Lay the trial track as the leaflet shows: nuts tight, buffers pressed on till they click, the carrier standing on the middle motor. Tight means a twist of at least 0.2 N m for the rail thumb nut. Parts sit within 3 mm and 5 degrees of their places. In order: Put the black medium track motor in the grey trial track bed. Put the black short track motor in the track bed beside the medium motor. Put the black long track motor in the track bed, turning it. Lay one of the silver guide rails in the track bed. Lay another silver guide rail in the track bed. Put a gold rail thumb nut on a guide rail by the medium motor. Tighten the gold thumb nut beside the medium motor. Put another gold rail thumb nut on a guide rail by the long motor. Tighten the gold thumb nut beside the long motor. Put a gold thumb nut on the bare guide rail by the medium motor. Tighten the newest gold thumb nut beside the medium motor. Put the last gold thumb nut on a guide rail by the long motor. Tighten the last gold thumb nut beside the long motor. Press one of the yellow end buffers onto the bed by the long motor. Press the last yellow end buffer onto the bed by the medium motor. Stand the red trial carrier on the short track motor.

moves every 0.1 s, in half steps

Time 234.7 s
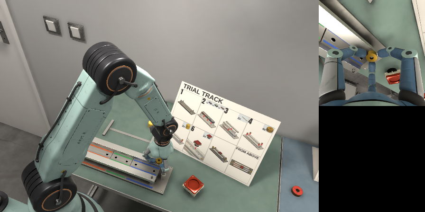C546 R513741402499600500599501490029t500477632i519512632m481512632e475604378

R500500500500478500500
R498500501500464500500
R498500501500458500500m499500500
R498500501500458500500
R500500500500460500500
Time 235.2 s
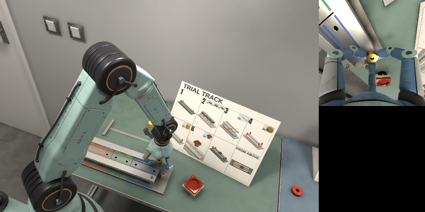C546 R512741402499600500597501524030t500477632i520512632m480512632e475604378

R500500500500458500500
R500500500500458500500
R498500501500458500500
R499500503500466500500
R501500502500482500500
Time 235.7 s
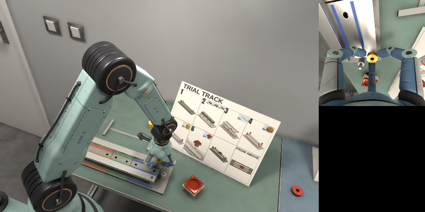C546 R512741402499600500583501556030t500477632i520512632m480512632e475604378

hold
hold
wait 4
Rt500505500i496498500m504498500
hold
Ri496497500m504498500
